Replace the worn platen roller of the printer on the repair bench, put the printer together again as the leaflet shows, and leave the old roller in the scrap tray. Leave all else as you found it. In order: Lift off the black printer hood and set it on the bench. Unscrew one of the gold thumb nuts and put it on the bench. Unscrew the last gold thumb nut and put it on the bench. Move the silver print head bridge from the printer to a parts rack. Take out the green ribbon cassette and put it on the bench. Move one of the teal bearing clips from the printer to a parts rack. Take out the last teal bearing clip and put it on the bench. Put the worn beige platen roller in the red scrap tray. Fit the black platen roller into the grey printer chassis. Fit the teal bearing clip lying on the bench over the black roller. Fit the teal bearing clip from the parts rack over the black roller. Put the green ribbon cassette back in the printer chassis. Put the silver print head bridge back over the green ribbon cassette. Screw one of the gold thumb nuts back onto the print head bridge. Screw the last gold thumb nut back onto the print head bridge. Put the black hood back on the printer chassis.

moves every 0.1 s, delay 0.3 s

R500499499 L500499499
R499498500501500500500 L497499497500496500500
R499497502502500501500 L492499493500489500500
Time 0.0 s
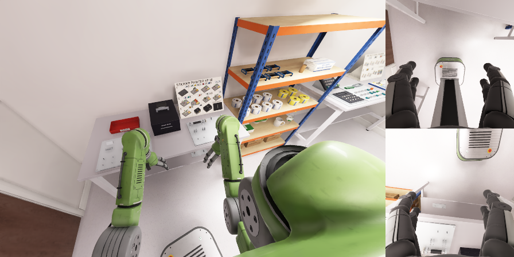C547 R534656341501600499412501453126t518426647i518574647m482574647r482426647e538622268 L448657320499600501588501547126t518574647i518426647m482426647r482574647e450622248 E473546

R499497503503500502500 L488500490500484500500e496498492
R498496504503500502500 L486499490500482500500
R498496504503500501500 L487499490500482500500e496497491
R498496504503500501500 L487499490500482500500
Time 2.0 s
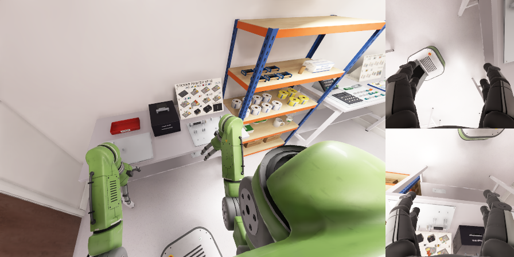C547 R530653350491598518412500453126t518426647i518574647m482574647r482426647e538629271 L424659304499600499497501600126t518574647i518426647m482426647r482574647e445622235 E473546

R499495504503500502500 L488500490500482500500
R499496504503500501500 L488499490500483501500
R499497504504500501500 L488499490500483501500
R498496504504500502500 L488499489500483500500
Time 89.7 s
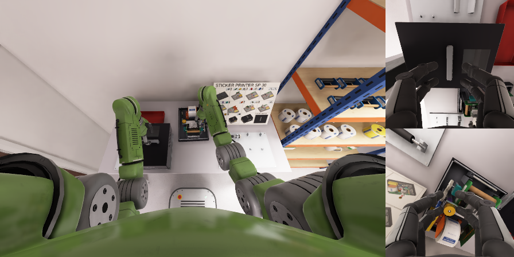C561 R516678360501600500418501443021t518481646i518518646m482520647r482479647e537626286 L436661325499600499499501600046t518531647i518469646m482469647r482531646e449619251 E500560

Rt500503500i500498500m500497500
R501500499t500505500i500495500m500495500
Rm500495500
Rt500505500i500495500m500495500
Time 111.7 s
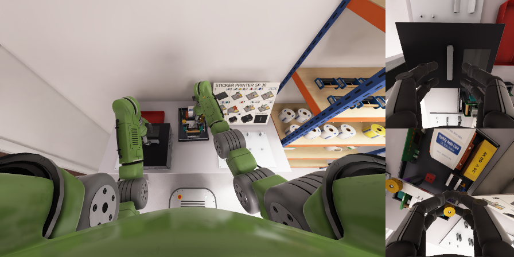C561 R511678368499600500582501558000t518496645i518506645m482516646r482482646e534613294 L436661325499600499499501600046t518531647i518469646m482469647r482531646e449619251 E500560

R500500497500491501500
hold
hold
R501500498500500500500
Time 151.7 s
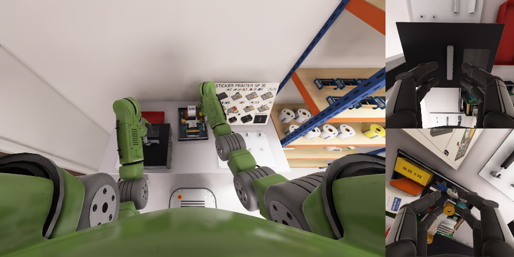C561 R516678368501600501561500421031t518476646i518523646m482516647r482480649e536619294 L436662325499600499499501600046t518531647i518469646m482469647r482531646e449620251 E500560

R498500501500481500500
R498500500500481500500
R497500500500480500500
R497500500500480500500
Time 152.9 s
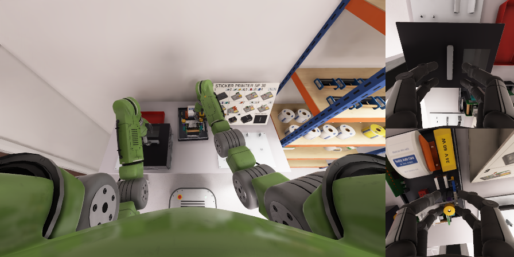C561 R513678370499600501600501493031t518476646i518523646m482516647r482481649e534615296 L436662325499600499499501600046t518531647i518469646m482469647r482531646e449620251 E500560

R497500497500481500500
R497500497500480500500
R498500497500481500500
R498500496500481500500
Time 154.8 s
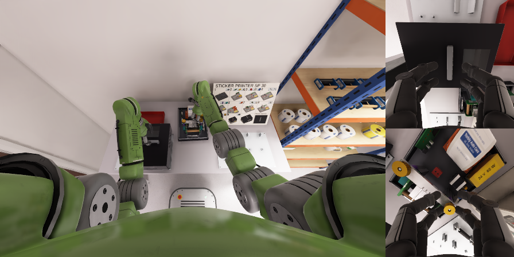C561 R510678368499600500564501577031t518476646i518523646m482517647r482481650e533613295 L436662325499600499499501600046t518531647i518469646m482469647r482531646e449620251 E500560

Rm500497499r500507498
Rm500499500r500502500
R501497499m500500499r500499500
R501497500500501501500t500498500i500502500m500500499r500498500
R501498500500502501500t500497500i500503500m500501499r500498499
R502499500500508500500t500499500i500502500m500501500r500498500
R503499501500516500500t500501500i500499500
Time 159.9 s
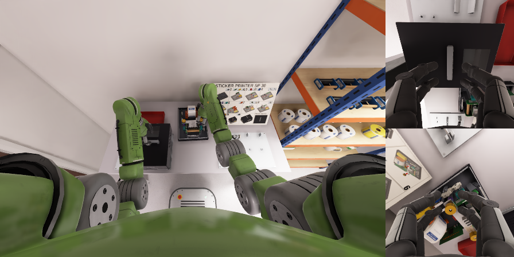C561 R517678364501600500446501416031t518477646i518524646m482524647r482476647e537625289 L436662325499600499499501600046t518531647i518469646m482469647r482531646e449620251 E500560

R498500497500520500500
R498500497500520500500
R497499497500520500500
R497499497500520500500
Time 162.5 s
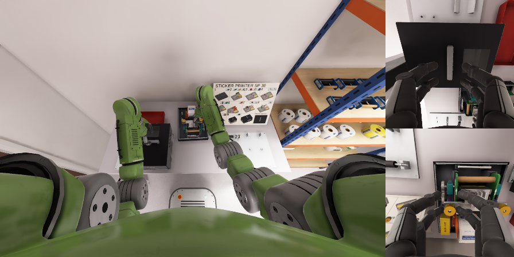C561 R513679362501600499401501490031t518477646i518524646m482519647r482481647e535627289 L436662325499600499499501600046t518531647i518469646m482469647r482531646e449620251 E500560

Rm500490498r500511497
Rm500488496
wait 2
R502500499500495500500
R503500499500488500500
R503500499500482500500
R504500500500480500500
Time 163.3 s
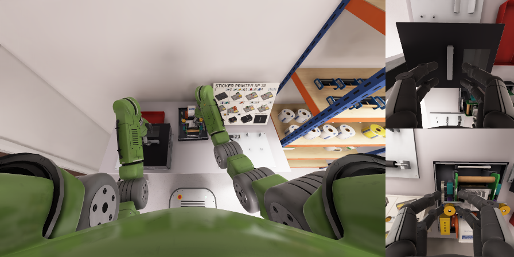C561 R513679362501600499401501490031t518477646i518524646m482517648r482482649e535627289 L436662325499600499499501600046t518531647i518469646m482469647r482531646e449620251 E500560

R504500500500480500500
R504500500500480500500
R503500500500480500500
R503500501500480500500
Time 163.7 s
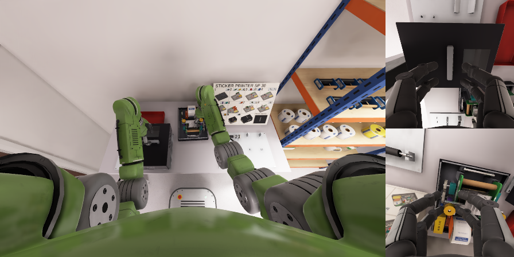C561 R514679362501600499405501468031t518477646i518524646m482517648r482482649e536627289 L436662325499600499499501600046t518531647i518469646m482469647r482531646e449620251 E500560

R503500501500480500500
R503500501500480500500
R503500501500480500500
R502500502500480500500
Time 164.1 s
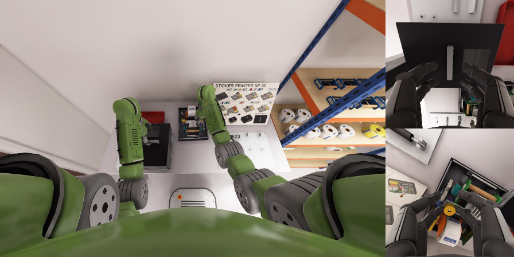C561 R515679363501600500418501443031t518477646i518524646m482517648r482482649e536626289 L436662325499600499499501600046t518531647i518469646m482469647r482531646e449620251 E500560

R502500502500480500500
R503500501500480500500
R503500501500480500500
R502500502500480500500
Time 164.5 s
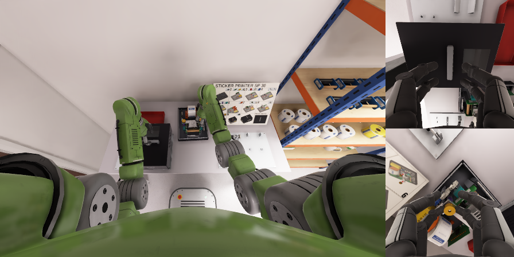C561 R516679364501600500438501422031t518477646i518524646m482517648r482482649e536625289 L436662325499600499499501600046t518531647i518469646m482469647r482531646e449620251 E500560

R502500502500480500500
R502500502500480500500
R501500502500480500500
R501500502500480500500
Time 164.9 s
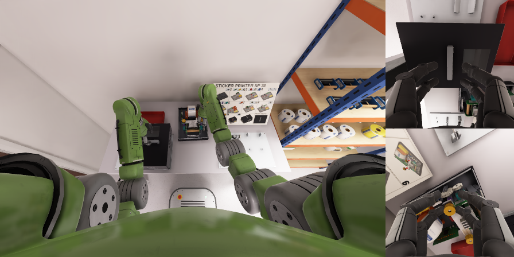C561 R516679364501600500463501407031t518477646i518524646m482517648r482482649e537624290 L436662325499600499499501600046t518531647i518469646m482469647r482531646e449620251 E500560

R501500502500480500500
R500500502501480500500
R500500502501480500500
R500500502500480500500
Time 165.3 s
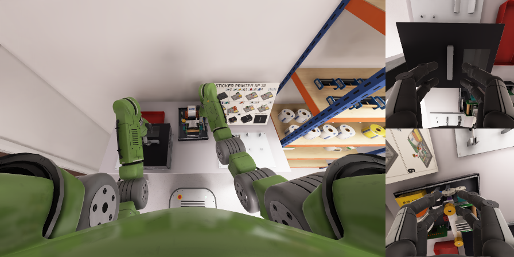C561 R517679366501600500491500400031t518477646i518524646m482517648r482482649e537623291 L436662325499600499499501600046t518531647i518469646m482469647r482531646e449620251 E500560

R500500502500480500500
R499500502500480500500
R499500502500480500500
R499500502500480500500
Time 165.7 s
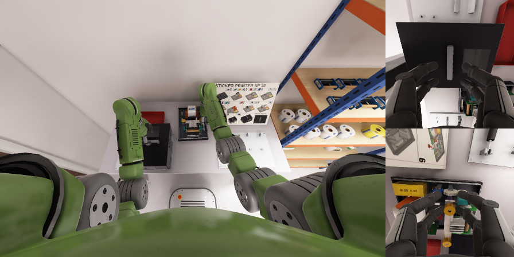C561 R517679367501600501519501402031t518477646i518524646m482517648r482482649e536622292 L436662325499600499499501600046t518531647i518469646m482469647r482531646e449620251 E500560

R499500502501479500500
R498500502501480500500
R498500501500480500500
R498500502500480500500
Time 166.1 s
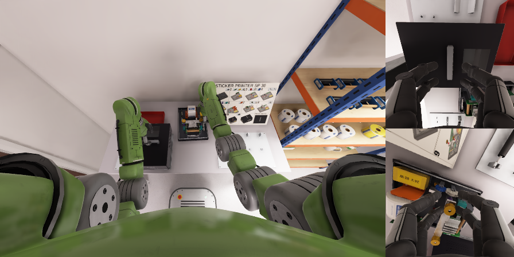C561 R516679368500600501547500412031t518477646i518524646m482517648r482482649e536620294 L436662325499600499499501600046t518531647i518469646m482469647r482531646e449620251 E500560

R498500502500480500500
R498500501501480500500
R498500501501480500500
R498500501500480500500
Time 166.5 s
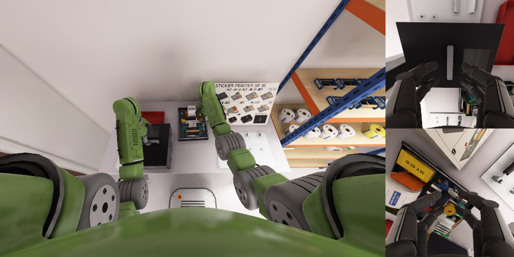C561 R515679369500600501570501429031t518477646i518524646m482517648r482482649e536619295 L436662325499600499499501600046t518531647i518469646m482469647r482531646e449620251 E500560

R497500501500480500500
R497500501500480500500
R497499500501480500500
R497499500501480500500
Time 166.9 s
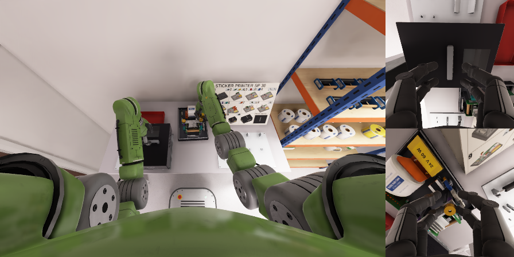C561 R515679370500600501588501452031t518477646i518524646m482518648r482482648e535618296 L436662325499600499499501600046t518531647i518469646m482469647r482531646e449620251 E500560

R497500500500480500500
R497500500500480500500
R497500499500480500500
R497500499500480500500
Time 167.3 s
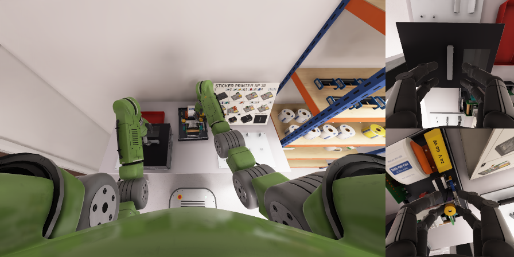C561 R513679370500600501598501479031t518477646i518524646m482518648r482482648e534617296 L436662325499600499499501600046t518531647i518469646m482469647r482531646e449620251 E500560

R497500499500480500500
R497500499500480500500
R497500499501480500500
R497500499501480500500
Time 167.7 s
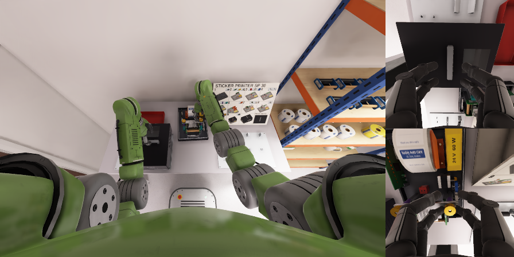C561 R512679370500600500600500508031t518477646i518524646m482518648r482482648e534615297 L436662325499600499499501600046t518531647i518469646m482469647r482531646e449620251 E500560

R498500498500480501500
R498500498500480501500
R498500498500480500500
R497500497500480500500
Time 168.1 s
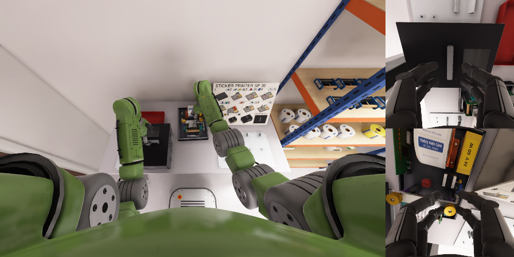C561 R511679370500600501593500536031t518477646i518524646m482518648r482482648e533615296 L436662325499600499499501600046t518531647i518469646m482469647r482531646e449620251 E500560

R498500497500480500500
R498500497500480500500
R498500497500485500500
R499500498500492500500
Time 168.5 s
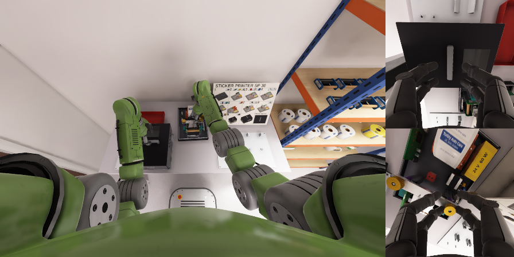C561 R510679370499600500579501561031t518477646i518524646m482518648r482482649e533614296 L436662325499600499499501600046t518531647i518469646m482469647r482531646e449620251 E500560

hold
hold
R500499499
R500498499
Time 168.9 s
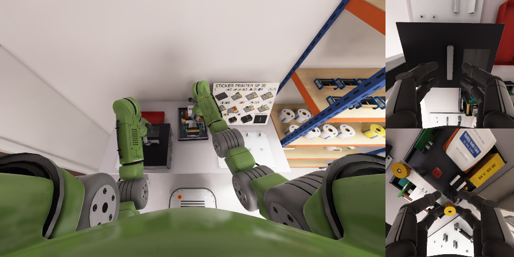C561 R509679369499600500565501576031t518477646i518524646m482518648r482482649e532614296 L436662325499600499499501600046t518531647i518469646m482469647r482531646e449620251 E500560

hold
R500498499
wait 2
Rm500496499r500508498
R500498499m500499499r500503499
R500497499501500501500t500499500i500501500m500501500r500499500
R501497499t500498500i500502500
R501498499500502500500t500497500i500503500m500501500r500498500
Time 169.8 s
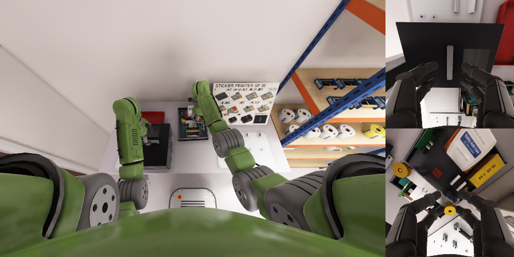C561 R509678369499600500565501576031t518477646i518524646m482518649r482482649e532614295 L436662325499600499499501600046t518531647i518469646m482469647r482531646e449620251 E500560

R502499500500508500500t500498500i500502500r500498500
R502499501500515500500t500501500i500499500
R503499501500519500500t500503500i500497500m500501500
R504499501500520500500i500498500m500504499r500497499
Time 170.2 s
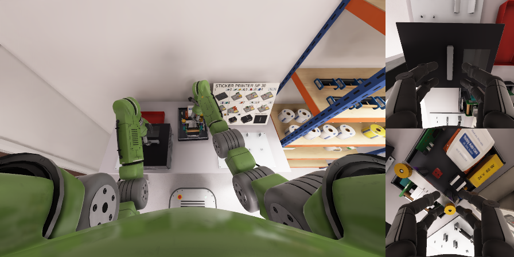C561 R509678369499600500566501575035t518474646i518526646m482520649r482480649e533614295 L436662325499600499499501600046t518531647i518469646m482469647r482531646e449620251 E500560

R504499500500521500500m500505498r500496498
R503499500500521500500
R503499500500520500500m500501499r500498499
R503499500500519500500t500499500
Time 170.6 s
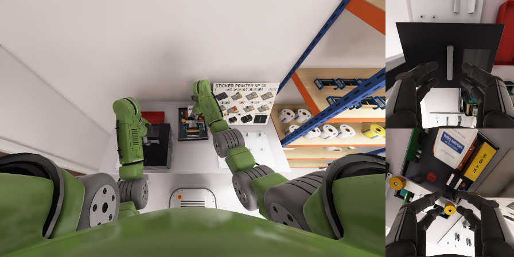C561 R510678370499600500584501555031t518477646i518524646m482522648r482478648e533614296 L436662325499600499499501600046t518531647i518469646m482469647r482531646e449620251 E500560

R504499500500520500500
R504499499500520500500r500501500
R504500499500520500500
R504500499500520500500
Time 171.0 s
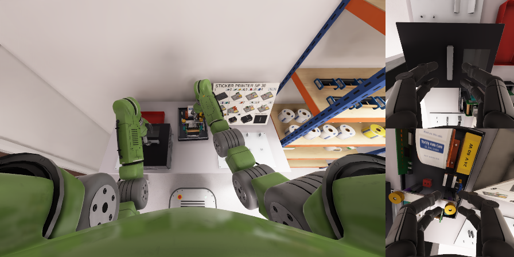C561 R511677370499600501596501529031t518476646i518524646m482525647r482475647e533615296 L436662325499600499499501600046t518531647i518469646m482469647r482531646e449620251 E500560

R504499499501520500500
R503499498501520500500
R503500498500520500500
R504500498500520500500
